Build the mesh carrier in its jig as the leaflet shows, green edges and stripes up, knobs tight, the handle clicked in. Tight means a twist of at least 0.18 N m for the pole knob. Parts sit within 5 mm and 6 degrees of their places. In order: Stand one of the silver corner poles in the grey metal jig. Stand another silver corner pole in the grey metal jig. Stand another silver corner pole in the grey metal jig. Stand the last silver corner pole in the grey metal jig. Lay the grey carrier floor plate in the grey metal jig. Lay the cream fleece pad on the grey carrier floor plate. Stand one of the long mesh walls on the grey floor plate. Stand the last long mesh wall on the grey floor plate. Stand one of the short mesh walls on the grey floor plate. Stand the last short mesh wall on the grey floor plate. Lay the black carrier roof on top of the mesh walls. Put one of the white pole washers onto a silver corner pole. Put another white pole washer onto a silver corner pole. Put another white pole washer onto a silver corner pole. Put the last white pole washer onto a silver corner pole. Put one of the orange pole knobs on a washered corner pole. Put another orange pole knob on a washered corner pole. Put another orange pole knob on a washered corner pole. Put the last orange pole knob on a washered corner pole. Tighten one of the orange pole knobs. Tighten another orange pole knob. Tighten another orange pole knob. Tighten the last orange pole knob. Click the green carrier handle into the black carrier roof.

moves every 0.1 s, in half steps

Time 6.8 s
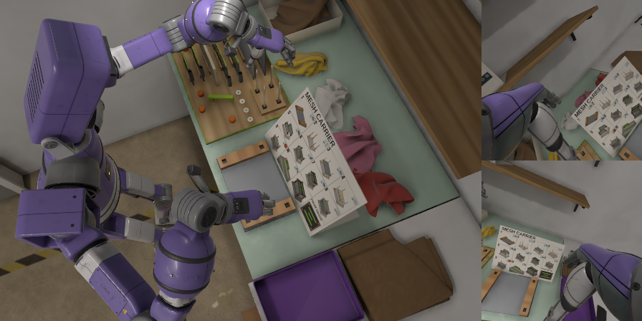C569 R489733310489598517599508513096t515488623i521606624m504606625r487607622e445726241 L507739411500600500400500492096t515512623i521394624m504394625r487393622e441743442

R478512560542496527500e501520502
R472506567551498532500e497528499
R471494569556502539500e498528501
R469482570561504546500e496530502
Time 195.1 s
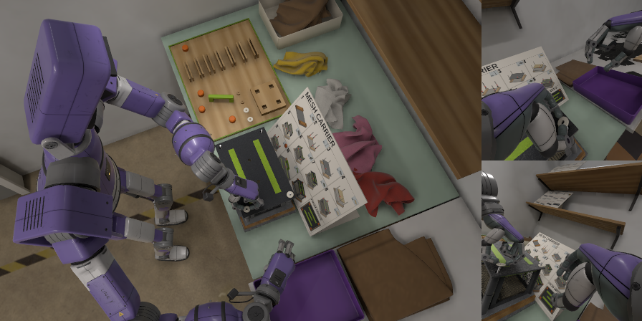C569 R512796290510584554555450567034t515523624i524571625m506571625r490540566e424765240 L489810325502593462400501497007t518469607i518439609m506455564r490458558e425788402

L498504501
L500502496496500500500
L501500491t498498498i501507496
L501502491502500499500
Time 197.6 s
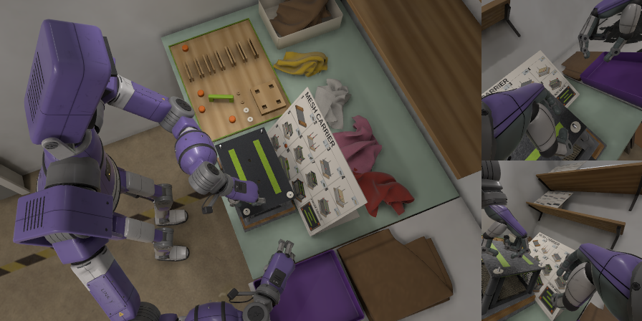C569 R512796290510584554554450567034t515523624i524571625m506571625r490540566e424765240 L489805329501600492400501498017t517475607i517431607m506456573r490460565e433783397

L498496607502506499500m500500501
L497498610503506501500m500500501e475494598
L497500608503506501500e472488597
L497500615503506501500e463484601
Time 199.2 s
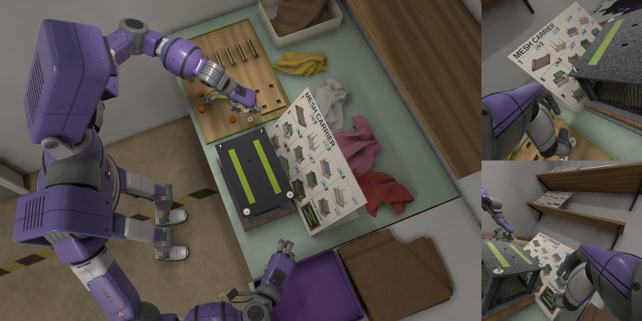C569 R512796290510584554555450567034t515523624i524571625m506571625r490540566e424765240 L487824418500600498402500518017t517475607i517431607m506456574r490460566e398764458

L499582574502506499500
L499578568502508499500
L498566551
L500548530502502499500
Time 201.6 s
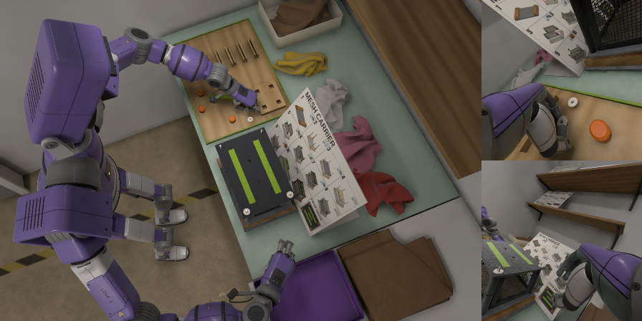C569 R512796290510584554554450567034t515523624i524571625m506571625r490540566e424765240 L488852434500600500403500524008t517470606i518439607m506456571r490460563e399771453

L500480500m500500497r500500497
L501462497m500500497
L504448494497498499500m500500497r500499497
L510436478491494499500
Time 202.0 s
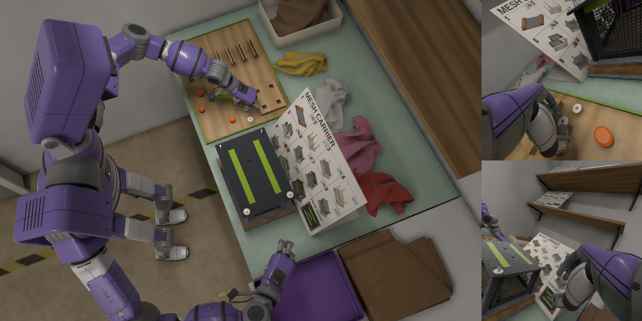C569 R512796290510584554554450567034t515523624i524571625m506571625r490540566e424765240 L488845434501600500403501523007t518469607i518438608m506456567r490460560e398768456

L516430462487492501500t500498498m500500497
L519424453484490503500m500499498r500499499e510484509
L519418448482488503500e514484507
L520418446484488503500
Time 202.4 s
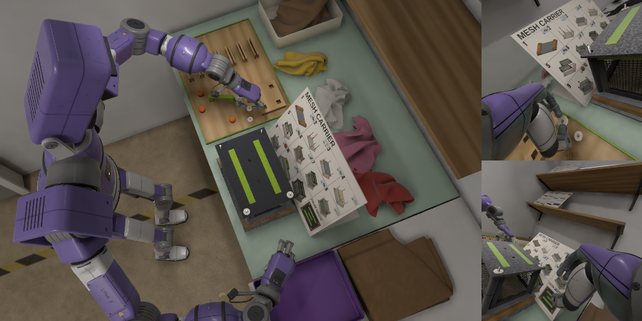C569 R512796290510584554555450567034t515523624i524571625m506571625r490540566e424765240 L492828424500599488401501515007t518469606i518438608m506455565r490458558e399764458

L522420445483488501500
L521420443481486502500
L522424440482486503500
L524440435484488503500
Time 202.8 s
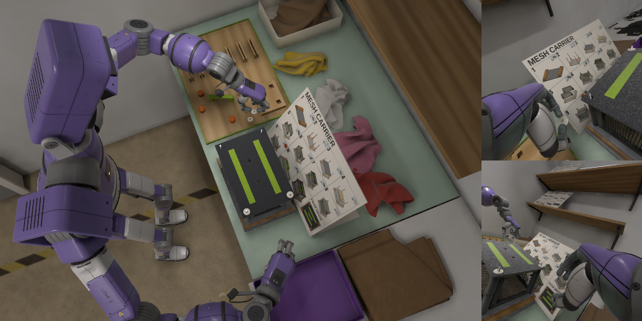C569 R512796290510584554554450567034t515523624i524571625m506571625r490540566e424765240 L496811411500597475400501505007t518469606i518438608m506455565r490458558e404764456

L526456430486490502500
L522482436487492501500
L517504449491496499500
L510516467496498500500
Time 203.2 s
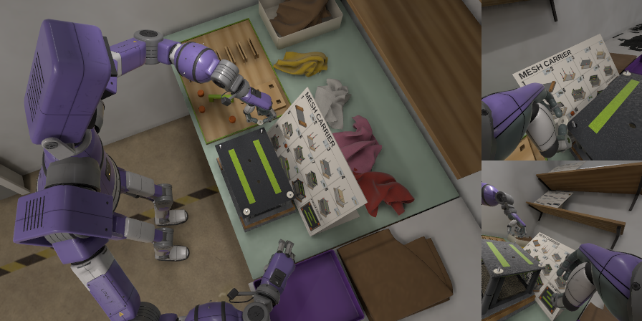C569 R512796290510584554555450567034t515523624i524571625m506571625r490540566e424765240 L501806397501594467400501499007t518469606i518438608m506455565r490458558e411769450

L505520482
L501514493
hold
hold
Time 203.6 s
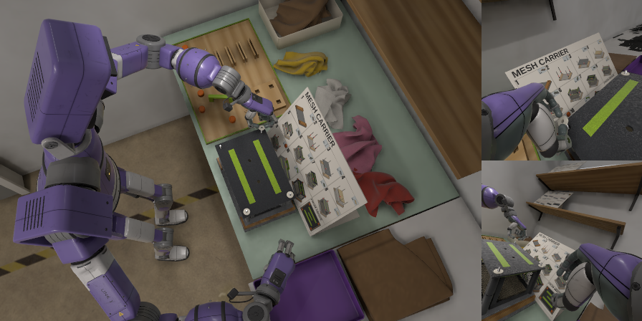C569 R512796290510584554554450567034t515523624i524571625m506571625r490540566e424765240 L502808394501594466400501498007t518469606i518438608m506455565r490458558e412771448

L497506499507498497500
L497512499515496494500
L498512496
L499508494504498498500
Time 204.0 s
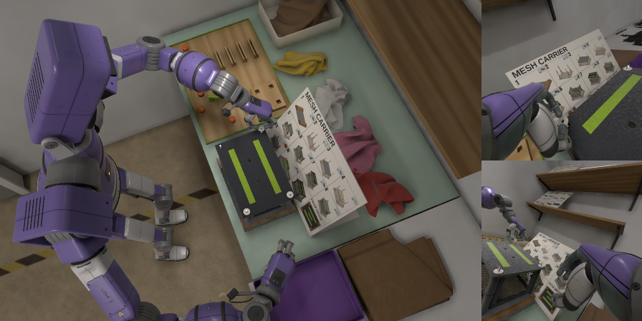C569 R512796290510584554555450567034t515523624i524571625m506571625r490540566e424765240 L502810394504596472400504497007t518469606i518438608m506455565r490458558e411773447

L499504494
L499502494502500499500
L500502496515502500500
L501502497530500500500
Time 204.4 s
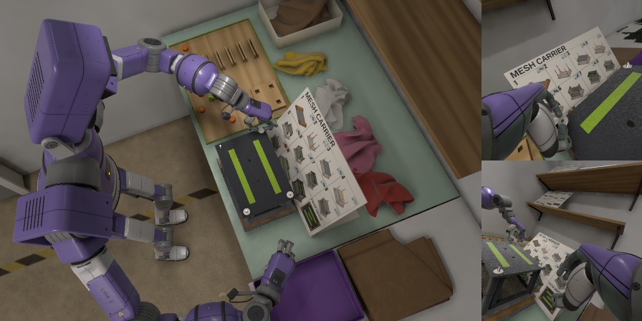C569 R512796290510584554554450567034t515523624i524571625m506571625r490540566e424765240 L502811393505597477400504497007t518469606i518438608m506455565r490458558e412773445

L499504498536500502500
L500506500536500502500
L502508499530500500500
L501508497522500499500
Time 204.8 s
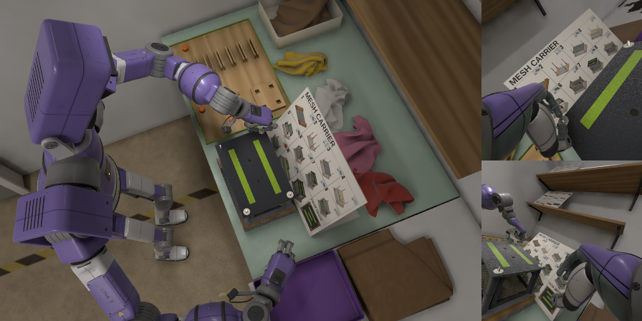C569 R512796290510584554555450567034t515523624i524571625m506571625r490540566e424765240 L502813394504600502400504498007t518469606i518438608m506455565r490458558e418774441

L499506498
hold
hold
hold
Lt500499499i500502499
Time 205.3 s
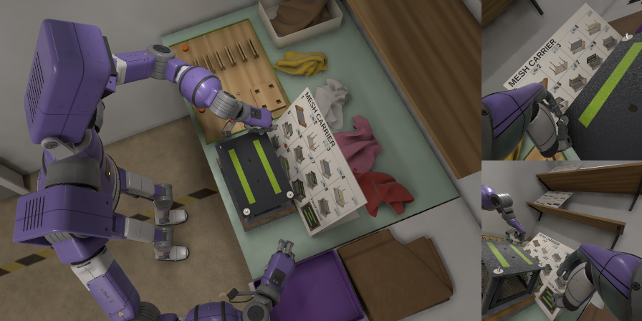C569 R512796290510584554554450567034t515523624i524571625m506571625r490540566e424765240 L502813394504600507400504498007t518469606i518438608m506455565r490458558e419775440

L501498502t501500500i500501500
Lt500501500i500499500
L500498500t500502500i500498500
L499494498t500503500i500497500
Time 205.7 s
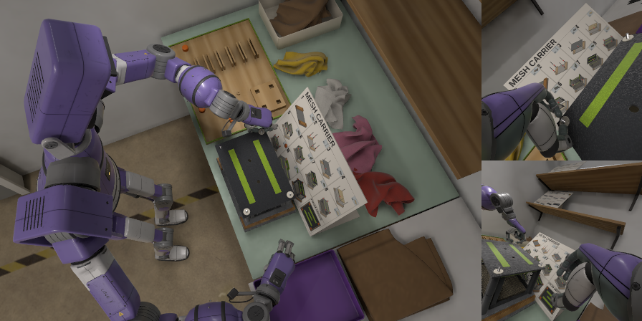C569 R512796290510584554555450567034t515523624i524571625m506571625r490540566e424765240 L502813394504600507400504498009t519470606i518438608m506455565r490458558e419775440

L498486501t499502500i499497500m500501504r500501503e507490506
L499468507t499504500i499495499m500500506r500501505
L495458519m500500506r500501506
L485472552499500503500m500500505r500501505
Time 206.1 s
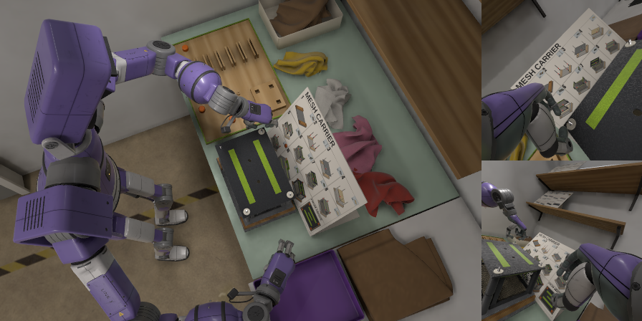C569 R512796290510584554554450567034t515523624i524571625m506571625r490540566e424765240 L501807396505600507400505498015t518474606i517433608m506456570r490459562e419772443

L473506579497500503500i500499500m500501504
L472546582494500502500r500500502
L477576569494500502500
L481592556494500502500
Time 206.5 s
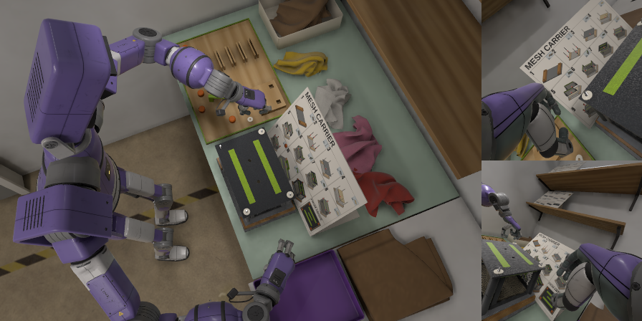C569 R512796290510584554554450567034t515523624i524571625m506571625r490540566e424765240 L496815412502600504400502498016t518475606i517432607m506457574r490460566e408768452

L483598551494500502500
L482602549e471506504
L482596549496500502500
L486578534
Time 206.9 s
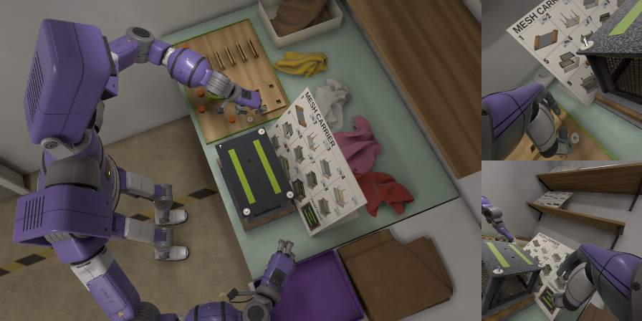C569 R512796290510584554554450567034t515523624i524571625m506571625r490540566e424765240 L492836423500600500400500498016t518475606i517432607m506457574r490460566e401770453

L490560517
L496530506
L499510503
hold
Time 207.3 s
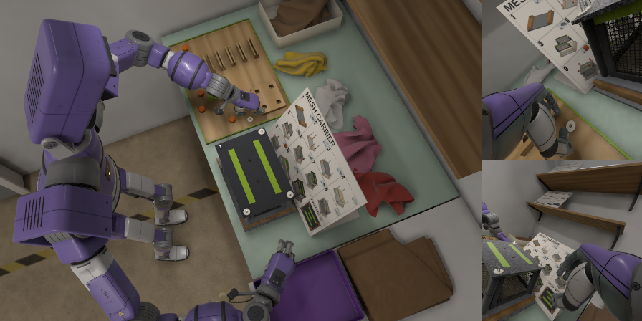C569 R512796290510584554555450567034t515523624i524571625m506571625r490540566e424765240 L491844425500600500400500498016t518475606i517432607m506457574r490460566e400772452

hold
L503516497
L507534495
L507536495
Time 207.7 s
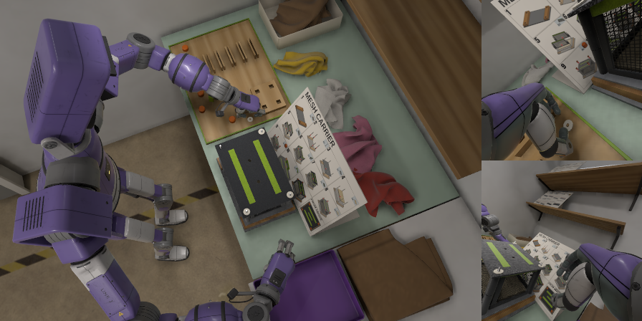C569 R512796290510584554555450567034t515523624i524571625m506571625r490540566e424765240 L491848425500600500400500498016t518475606i517432607m506457574r490460566e401774450

L505528496t500497500i500503500
L501518497t500495500i500505500
L499508498
Li501505500
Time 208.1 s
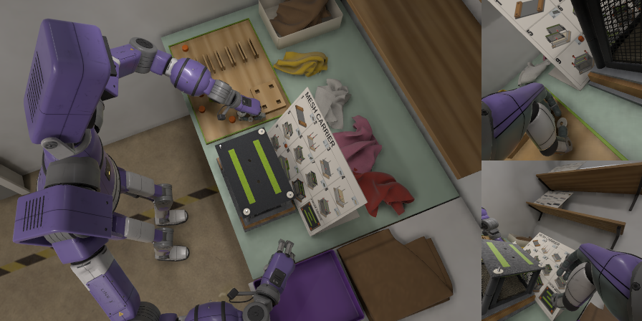C569 R512796290510584554554450567034t515523624i524571625m506571625r490540566e424765240 L492852424500600500400500498010t518471606i518436608m506457574r490460566e402776447

Lt500503500i501505500
Li501505500
Li500505500
Li500505500
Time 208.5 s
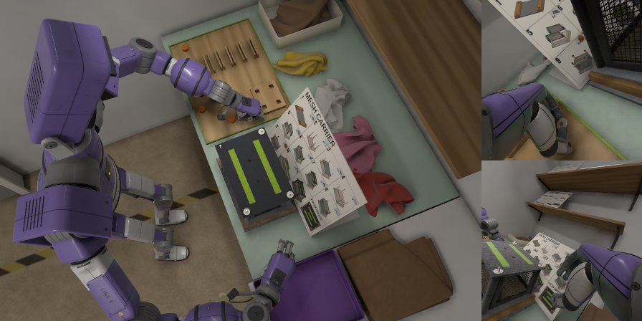C569 R512796290510584554555450567034t515523624i524571625m506571625r490540566e424765240 L492852424500600500400500498010t518474606i519441608m506457574r490460566e402776447

Li500505500
L500500500t500498500i501501499
L500500500t500495499i501503498m500500497r500500497
L497490499
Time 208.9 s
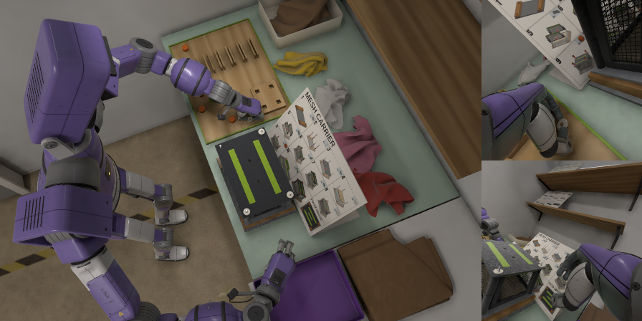C569 R512796290510584554555450567034t515523624i524571625m506571625r490540566e424765240 L492852424500600500400500498009t518473607i519442608m507457573r490460565e402776447

L497478499t500496498i500505497m500500497
L498458496497500499500m500500497r500500497
L496442491496500500500i501506497m500500497
L487428475492500501500
